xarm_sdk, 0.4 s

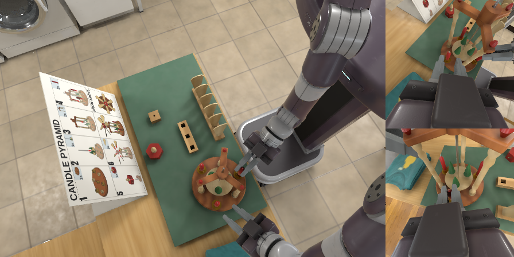R 436 156 116, 76 31 -57, 38 -93 0, 13. L 524 264 157, 30 -72 -63, -92 -39 0, 28. Camera 610 260 932, -10 -33 -94, -92 39 -4
right.set_servo_cartesian([435.7, 155.7, 116.5, -179.7, -54.9, 21.9])
right.set_gripper_position(114)
left.set_servo_cartesian([523.8, 264.2, 157.4, 179.8, -50.9, -67.0])
left.set_gripper_position(251)

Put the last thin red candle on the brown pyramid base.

right.set_servo_cartesian([437.2, 155.0, 110.0, -179.7, -54.3, 21.8])
right.set_gripper_position(5)
left.set_servo_cartesian([523.8, 264.2, 157.4, 179.9, -50.8, -67.2])
